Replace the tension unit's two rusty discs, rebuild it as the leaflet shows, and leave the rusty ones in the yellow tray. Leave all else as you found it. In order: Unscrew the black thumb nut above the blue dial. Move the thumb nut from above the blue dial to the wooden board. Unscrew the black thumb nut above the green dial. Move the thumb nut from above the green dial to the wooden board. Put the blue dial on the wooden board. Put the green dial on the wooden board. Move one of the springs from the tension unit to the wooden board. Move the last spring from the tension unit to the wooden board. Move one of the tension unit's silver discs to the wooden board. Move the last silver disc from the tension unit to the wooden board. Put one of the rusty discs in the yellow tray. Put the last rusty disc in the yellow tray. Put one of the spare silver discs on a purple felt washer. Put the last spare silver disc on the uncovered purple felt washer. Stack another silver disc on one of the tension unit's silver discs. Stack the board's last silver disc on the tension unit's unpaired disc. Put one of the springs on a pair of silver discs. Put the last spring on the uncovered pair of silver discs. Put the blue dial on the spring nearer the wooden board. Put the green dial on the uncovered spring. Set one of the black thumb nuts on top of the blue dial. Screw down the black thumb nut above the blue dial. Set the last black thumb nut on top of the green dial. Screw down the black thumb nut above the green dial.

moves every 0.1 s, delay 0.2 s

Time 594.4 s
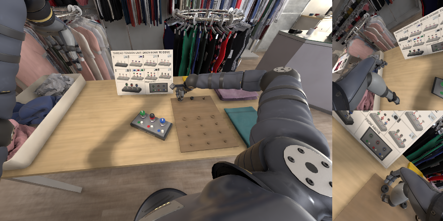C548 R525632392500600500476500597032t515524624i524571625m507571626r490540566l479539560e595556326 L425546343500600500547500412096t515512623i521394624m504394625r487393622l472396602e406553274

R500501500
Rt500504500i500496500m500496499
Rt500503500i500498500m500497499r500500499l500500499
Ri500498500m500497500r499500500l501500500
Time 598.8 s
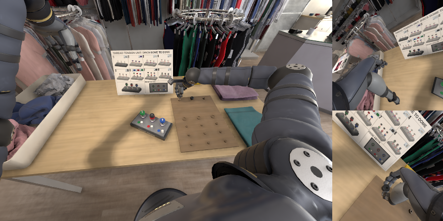C548 R521618383500600500476500597018t515531623i523564624m506565625r490543555l478542551e598552323 L425545343500600500547500412096t515512623i521394624m504394625r487393622l472396602e406553274

R484489459
R484489460
R483490460499498500500
R481490461500496499500
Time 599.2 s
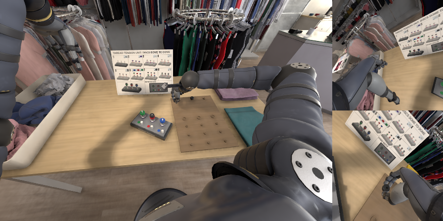C548 R514613365500600500476499597018t515531623i523564624m506565625r490543555l478542551e599551322 L425545343500600500547500412096t515512623i521394624m504394625r487393622l472396602e406553274

R480493463500492499500e490493507
R481496466499489500500e491493506
R483497470499489500500
R484498474499490500500
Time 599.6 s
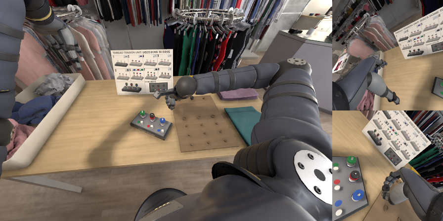C548 R506609348500600501467499594018t515531623i523564624m506565625r490543555l478542551e596549325 L425545343500600500547500412096t515512623i521394624m504394625r487393622l472396602e406553274

R487501479500492500500
R489502484500494500500
R491505489499496500500
R492508492
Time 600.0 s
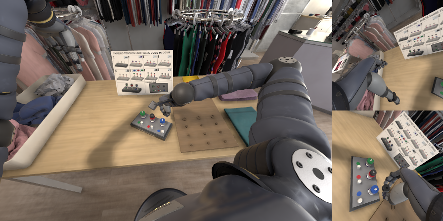C548 R500610338500600501455500589018t515531623i523564624m506565625r490543555l478542551e591549328 L425546343500600500547500412096t515512623i521394624m504394625r487393622l472396602e406554274

R494508496
R497507499
R499506499
R500504500t499511497i499495499
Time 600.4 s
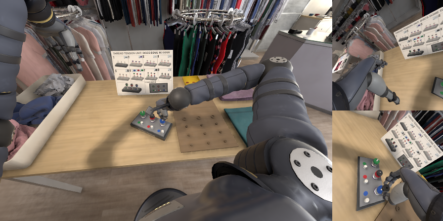C548 R497613335500600500452500588018t515531623i523564624m506565625r490543555l478542551e587550330 L425546343500600500547500412096t515512623i521394624m504394625r487393622l472396602e406554274

R500502500
hold
hold
hold
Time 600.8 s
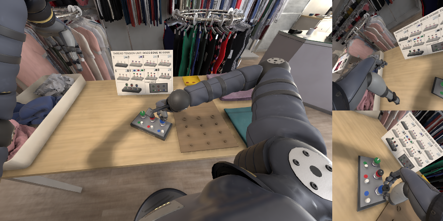C548 R497615335500600500452501588018t514531623i523563625m506565625r490543555l478542551e587551330 L425546343500600500547500412096t515512623i521394624m504394625r487393622l472396602e406554274

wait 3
Rt502511497
hold
R500500500
R500501501
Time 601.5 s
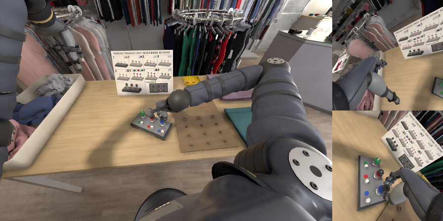C548 R497615335500600500452501588018t514531623i523563625m506565625r490543555l478542551e587551330 L425546343500600500547500412096t515512623i521394624m504394625r487393622l472396602e406554274

hold
R500501500
hold
hold
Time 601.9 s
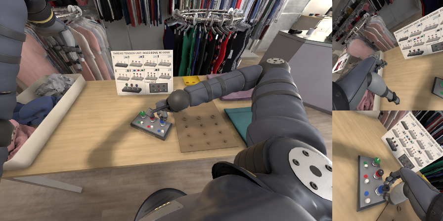C548 R497615335500600500452501588018t514531623i523563625m506565625r490543555l478542551e587551330 L425546343500600500547500412096t515512623i521394624m504394625r487393622l472396602e406554274

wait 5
R500501500
R500502500
R500503500
R500503500e499498500
R499503500
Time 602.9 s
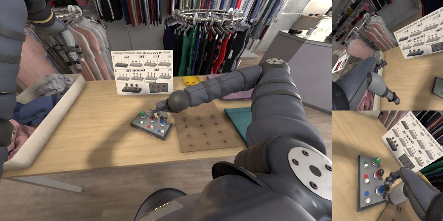C548 R497616335500600500452501588018t514531623i523563625m506565625r490543555l478542551e587552330 L425546343500600500547500412096t515512623i521394624m504394625r487393622l472396602e406554274

R499503500
R500503500
R501502500
R501501500
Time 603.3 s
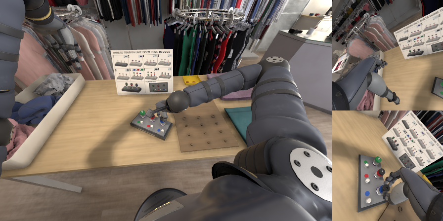C548 R497616335500600499452501588018t514531623i523563625m506564625r490543555l478542551e586550331 L425545343500600500547500412096t515512623i521394624m504394625r487393622l472396602e406553274

hold
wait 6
R500500500500503500500t501513496i499494498
R500500499501506500500t502514496m500493498
R500501499501510500500
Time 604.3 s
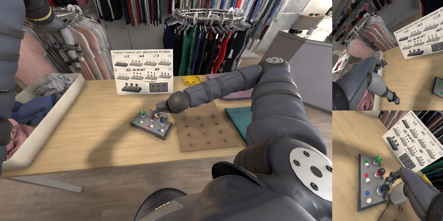C548 R497617335500600500452500588018t515531623i523563625m506564625r490543555l478542551e586551330 L425545343500600500547500412096t515512623i521394624m504394625r487393622l472396602e406553274

R500501500500513500500
R500501500499514500500
R500501500500515500500
R500501500500516500500
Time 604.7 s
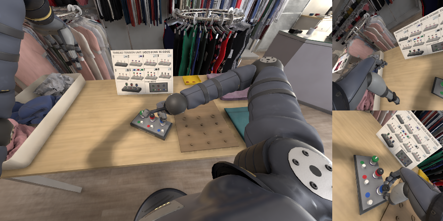C548 R497617335500600500466500594018t515531623i523563625m506564625r490543555l478542551e582551333 L425545343500600500547500412096t515512623i521394624m504394625r487393622l472396602e406553274

R500501500500516500500e482499507
R500501500500516500500e480498506
R500502500500516499500
R500501500500516499500
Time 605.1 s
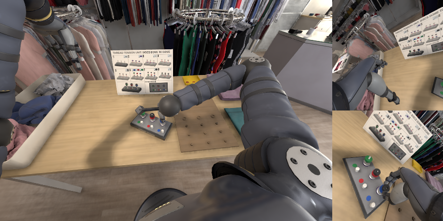C548 R497618335499600500489500599018t515531623i523563625m506564625r490543555l478542551e575552335 L425546343500600500547500412096t515512623i521394624m504394625r487393622l472396602e406553274

R500501500499516500500
R500501500499516500500
R500501500500516500500
R500501500500516500500e482496502
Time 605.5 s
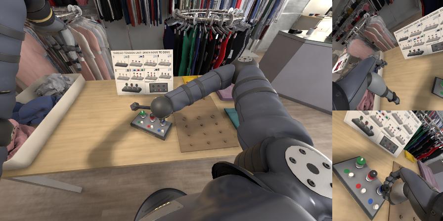C548 R497618335500600500513500599018t515531623i523563625m506564625r490543555l478542551e567553338 L425546343500600500547500412096t515512623i521394624m504394625r487393622l472396602e406553274

R500501500500516500500e481488502
R500501500500516499500e482488502
R500502500499516500500e483488501
R500501499499516500500e484488500
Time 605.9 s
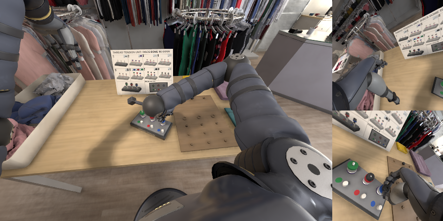C548 R496617335500600501537500593018t515531623i523563625m506564625r490543555l478542551e560551339 L425545343500600500547500412096t515512623i521394624m504394625r487393622l472396602e406553274

R500501499500516500500e484488500
R500501499500515500500e485488499
R500501499499514500500e487488498
R500501500499511500500e492494499
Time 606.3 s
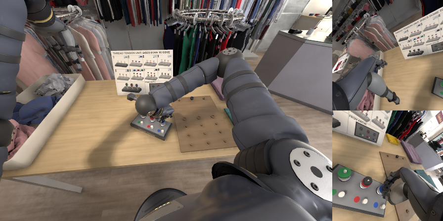C548 R496618335500600501559500581018t515531623i523564625m506564625r490543555l478542551e553546339 L425546343500600500547500412096t515512623i521394624m504394625r487393622l472396602e406554274

R500501500499507500500
hold
R500501500500501500500
Rt500514496
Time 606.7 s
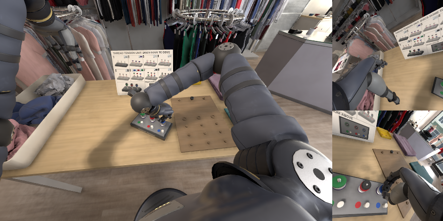C548 R496618335500600500572500570018t515531623i523564625m506564625r490543555l478542551e549543339 L425546343500600500547500412096t515512623i521394624m504394625r487393622l472396602e406553274

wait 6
Rt500511497i499495499m500494498
Rt500504499i500498500m500498499
Rt500499500i500501500m500501500
Rt500498500i500502500m500502500
Rt500497500i500503500m500503500
Rt500496500i500504500m500504500
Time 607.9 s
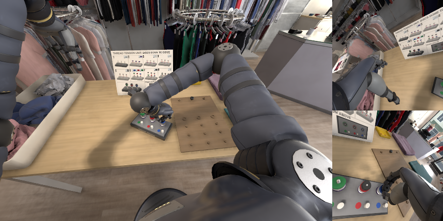C548 R496618335500600500573500569020t515530624i523565625m506566625r490543555l478542551e549543339 L425546343500600500547500412096t515512623i521394624m504394625r487393622l472396602e406553274

Rt500495500i500505500m500504500r500499502l500499501
Rt500495500i500503500r500498506l501498505
Rr500498504l500498504
Ri500501500r500499506l500500504
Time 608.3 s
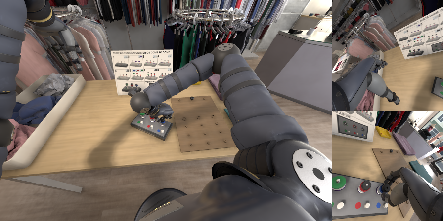C548 R496618335500600500572500569030t515525624i523570625m506570625r490542557l478541551e549543339 L425546343500600500547500412096t515512623i521394624m504394625r487393622l472396602e406553274

Rr500499505l500499504
R501499500r500499505l501499504
R501499500500499500500r500500502
R501499500500492500500r500500501
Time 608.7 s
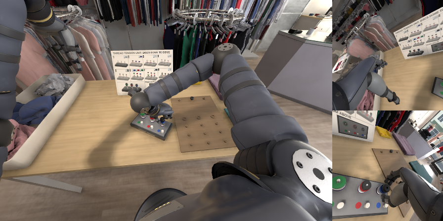C548 R496618335500600500572500569033t515523624i523571625m506571625r490540564l478539558e549543339 L425546343500600500547500412096t515512623i521394624m504394625r487393622l472396602e406553274

R501499500500483500500
R501499499500472500500
R501499499500462500500e526491496
R500500500500455500500e536491494
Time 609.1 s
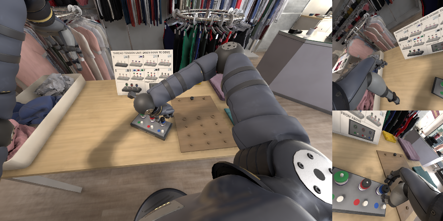C548 R497618335500600500558500581033t515523624i523571625m506571625r490540566l479539559e552542338 L425546343500600500547500412096t515512623i521394624m504394625r487393622l472396602e406553274

R500500500500451500500e545495491
R500499500500450500500e553498487
R501499500500450501500e556502482
R500500500500450501500e554504479
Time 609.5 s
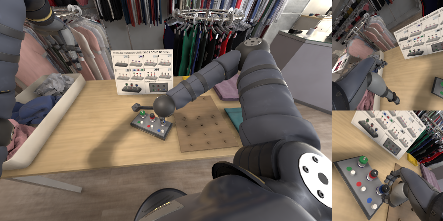C548 R497617335501600500492500600033t515523624i523571625m506571625r490540566l479539559e567539336 L425545343500600500547500412096t515512623i521394624m504394625r487393622l472396602e406553274

R500500500500450501500e545503478
R500500500500456501500e532499482
R500499500499463501500e516490488
R500500501499466500500e505485493
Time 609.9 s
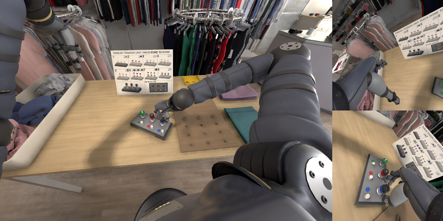C548 R497617335501600500426500567033t515523624i523571625m506571625r490540566l479539559e588540328 L425545343500600500547500412096t515512623i521394624m504394625r487393622l472396602e406553274

R500500502500470500500e500487496
R500499502500474501500e500498499
R500499501500475501500e504511501
R500500500500475500500e504522503
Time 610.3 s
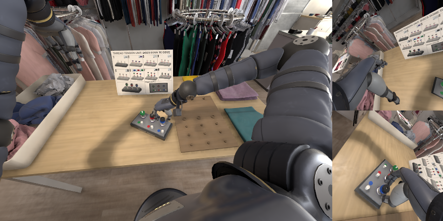C548 R497618335501600500403501524033t515523624i523571625m506571625r490540566l479539559e592535324 L425546343500600500547500412096t515512623i521394624m504394625r487393622l472396602e406553274

R500501500500471500500e501525505
R500500500500466500500
R500500500500463500500
R500500499500458500500
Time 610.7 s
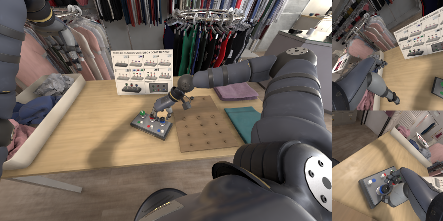C548 R497617336500600500402500482033t515523624i523571625m506571625r490540566l479539559e593542325 L425546343500600500547500412096t515512623i521394624m504394625r487393622l472396602e406553274

R500500499500452500500e469508517
R500500500500449500500e462504518
R499500501500449500500e457502517
R499500500500449500500e455501515
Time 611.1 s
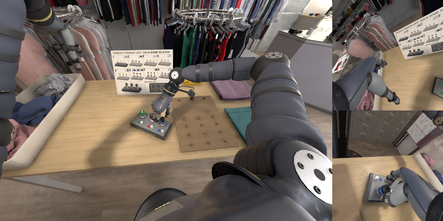C548 R497617335500600500434500425033t515523624i523571625m506571625r490540566l479539559e584547331 L425545343500600500547500412096t515512623i521394624m504394625r487393622l472396602e406553274

R500500499500449499500e455500512
R500500500501449499500e456498509
R500501500501450499500e461498505
R500501501501453499500e466497503
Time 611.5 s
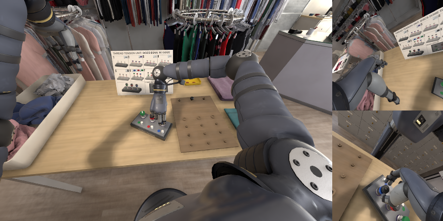C548 R497618335499600499506499400033t515523624i523571625m506571625r490540566l479539559e565549338 L425546343500600500547500412096t515512623i521394624m504394625r487393622l472396602e406554274

R500500501501457499500e472496501
R500499501501466500500e480495500
R501499501501476500500e488496500
R501499501501488499500
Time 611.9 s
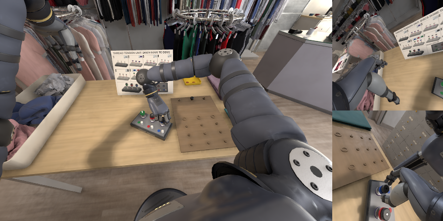C548 R497617335500600499568500426033t515523624i523571625m506571625r490540566l479539559e551547339 L425545343500600500547500412096t515512623i521394624m504394625r487393622l472396602e406553274

R500501500
hold
R500500500500500500500t500503500i500497500m500496500
hold
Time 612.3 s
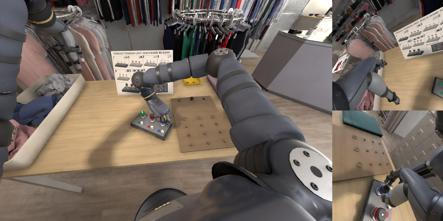C548 R497618336500600500578500438033t515523624i523571625m506571625r490540566l479539559e548547339 L425546343500600500547500412096t515512623i521394624m504394625r487393622l472396602e406554274

Ri500497500
Ri500500501
Rt501506499i500498500m500497499r500500498l500500499
Rt501500500i501500500m500499500r500500501l500500501
Rt501505499i500496499m500497499r500500499l500500499
Rt501511498i499494499m500495499r500500497l500500498
Rr500500497l501500497
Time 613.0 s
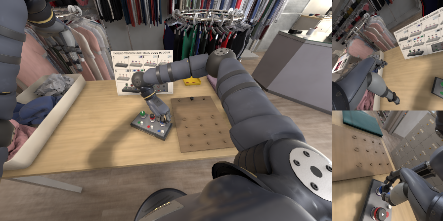C548 R497618336500600500578500438024t515527623i524567625m506565624r490540565l479539559e548547339 L425546343500600500547500412096t515512623i521394624m504394625r487393622l472396602e406554274

Rt501513497i499496499m500495499r500500497
Ri500496499m500495498r500500497l501501498
Rt501515496i500494499m500492498l500501498
R501501499r500500497l500500498
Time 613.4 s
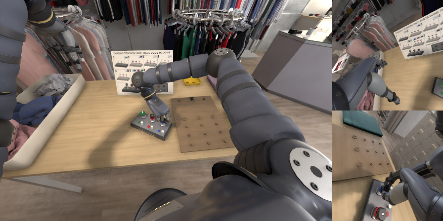C548 R497618336500600500578500438019t516530624i523563625m506563624r490540562l479539556e548547339 L425546343500600500547500412096t515512623i521394624m504394625r487393622l472396602e406554274

Rl500500498
Rr500501497l500501498
Rt500514496m499494497l500501498
Rt500512497i499497499m499495498
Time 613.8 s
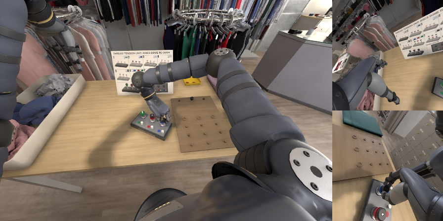C548 R497618336500600500578500438018t516530624i524562625m507562625r490540559l479540553e548547339 L425546343500600500547500412096t515512623i521394624m504394625r487393622l472396602e406554274

R500501499500501500500t500510497i499498499r499501499l500501499
R500500499500507500500
R500500499500514500500t500511497r500501499l500501499
R500500499500524500500t500513497i500496499r500502499
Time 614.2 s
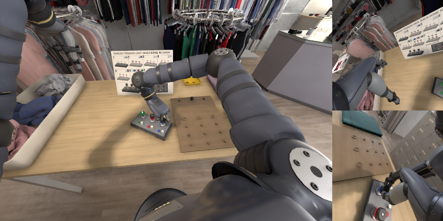C548 R497618336500600500577500436018t516529624i523562625m506562625r490541557l478541551e548547339 L425546343500600500547500412096t515512623i521394624m504394625r487393622l472396602e406554274

R500500499500532501500t500515496i500495499m500494498e518501499
R500500500500536501500e521501499
R500500500500539500500t501514496i499496499e527503498
R500501499500541500500t501512497i499497499e531502496
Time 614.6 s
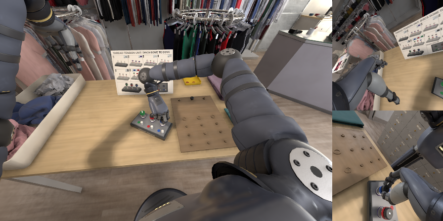C548 R497617336500600500546500411018t515530624i524562625m506563625r490543556l478542551e553547339 L425545343500600500547500412096t515512623i521394624m504394625r487393622l472396602e406553274

R500500499500541500500t501511497m500494498e533501494
R500500499500541500500t501510497i499498499m500495498e534501493
R500500499500540501500t501509497e536500491
R500501500500540501500e535499489
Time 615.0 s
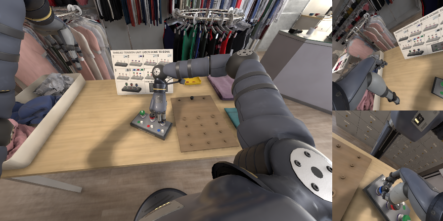C548 R497617336501600500486500401018t515530624i523562625m506563625r490543556l478542551e565547337 L425545343500600500547500412096t515512623i521394624m504394625r487393622l472396602e406553274

R500501500500541500500t500511497e534498487
R500500500500541500500t501515496i500496499m500493497e533497485
R500500500500540500500t501516496i500495499e532496484
R500500500500540500500t501513497i500496499e527493485
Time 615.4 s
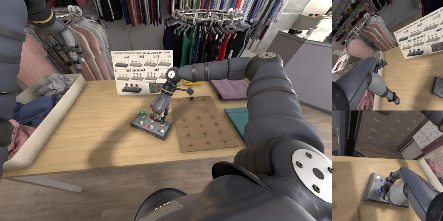C548 R497618336501600500430500428018t515529624i523562625m506563625r490543556l478542551e580548333 L425546343500600500547500412096t515512623i521394624m504394625r487393622l472396602e405554274

R500501500500540500500t501511497i499497499m499494498e522489486
R500501500501536500500m499493498e515488489
R501501500500532500500t501512497i499496499e510491492
R501501500500530500500m500492497e509500494
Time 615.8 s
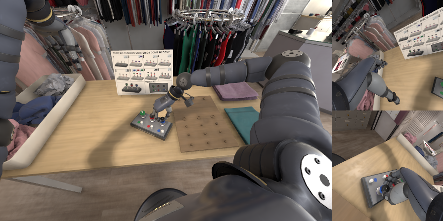C548 R497617336501600500402501481018t515530624i523563625m506563625r490543556l478542551e592544327 L425545344500600500547500412096t515512623i521394624m504394625r487393622l472396602e406553274

R500501500500529500500t501510497i500496499m500493497e509512496
R500501500500530500500e507519498
R500501500500533500500e502520501
R500501501500538499500e493515507
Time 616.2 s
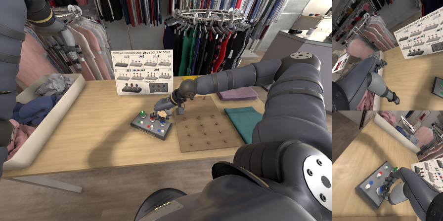C548 R497617335500600500403500525018t515530624i524563625m506563625r490543556l478542551e596544324 L425546343500600500547500412096t515512623i521394624m504394625r487393622l472396602e406553274

R500501501500541499500t501511497i499496499m500492497e483507513
R500501501500542500500t501512497e474503517
R501501501500541500500e468501519
R501501501500541499500e461500520
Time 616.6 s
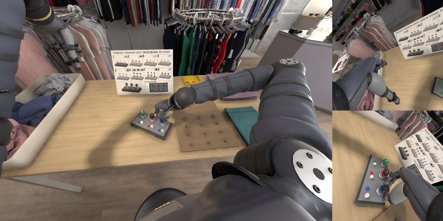C548 R497617335500600500433500574017t516531624i524563625m506563625r490543556l478542551e594550326 L425545343500600500547500412096t515512623i521394624m504394625r487393622l472396602e406553274

R501500501500542499500e456500519
R501500500500542499500t500511497m499493498e454497517
R501500500500541499500t500510497i499496499e454497513
R501500500500541499500i499497499e459501510
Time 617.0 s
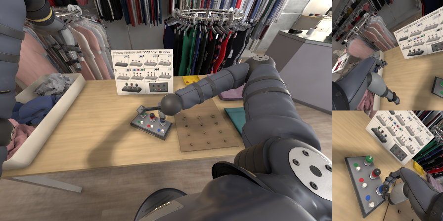C548 R497617336499600500489500599018t517530624i524563625m507563625r490543556l478542551e578550334 L425545343500600500547500412096t515512623i521394624m504394625r487393622l472396602e406553274

R501500500500539499500t499509497m500494498e461494506
R501501500500537500500m500495498e465481503
R501500500500531500500t499509498e472479500
R501500499500523499500t499512497m500494498e480483499
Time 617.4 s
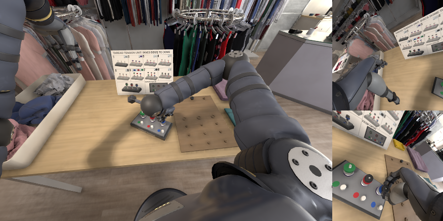C548 R497617335500600500548500588018t516530624i523563625m506562625r490543556l478542551e559549339 L425545343500600500547500412096t515512623i521394624m504394625r487393622l472396602e406553274

R501500499500514500500t500514496i500496499m500494497e488489498
R501500500500506500500t500513496
hold
Rt499512497i499497500
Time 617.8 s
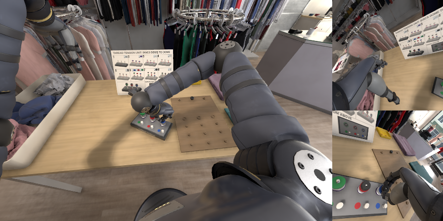C548 R497617336500600500572500569018t516530624i524562625m507563625r490543556l478542551e550541338 L425545343500600500547500412096t515512623i521394624m504394625r487393622l472396602e406553274

hold
Rt500506498i500499499m500497499
Rt501500500i500500499m500499500
Rt500499500i500502500m500501500
Rt500498500i500503500m500503500
Rt500497500i500504500m500504500
